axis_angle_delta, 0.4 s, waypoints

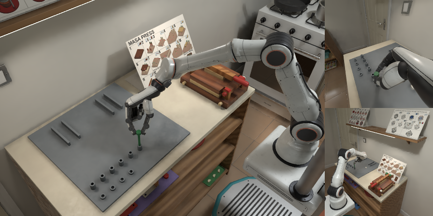R 545 464 132, -41 40 -82, 70 71 0, 5, tips 21 47 176, 23 84 178, 9 63 90, -14 60 80, -31 59 72. Base. Camera -102 957 1070, 51 -49 -71, -69 -72 1

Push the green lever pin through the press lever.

position: 0.1 -0.4 3.3; rotation: -0.94 -0.31 -0.12 1.2; gripper: 0.0; thumb: 0.2 2.2 -0.8; index: 0.3 -2.1 -0.8; middle: 0.0 0.1 -0.1; ring: 0.0 0.0 0.0; little: 0.1 0.0 0.0
base: 0.0 0.0 0.0
